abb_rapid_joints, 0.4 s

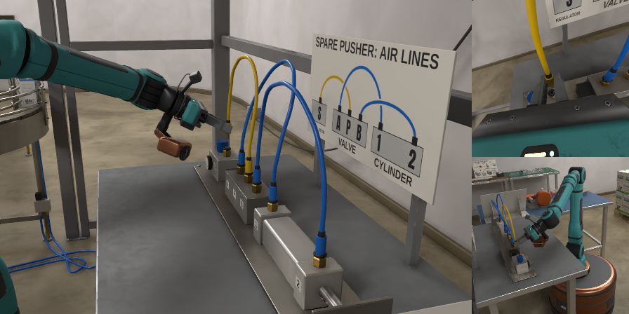R joints -59 -11 120 -69 46 -90, 497 427 153, 87 14 -47, 15 -99 0, 15. Camera 467 -728 452, 4 95 -31, 100 -5 1
MoveAbsJ [-58.7,-11.3,120.0,-69.2,46.2,-89.8], vmax, fine, tool0;
g_MoveTo 14.5;

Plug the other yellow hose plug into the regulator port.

MoveAbsJ [-59.6,-10.5,121.3,-72.3,46.0,-86.3], vmax, fine, tool0;
g_MoveTo 0.0;
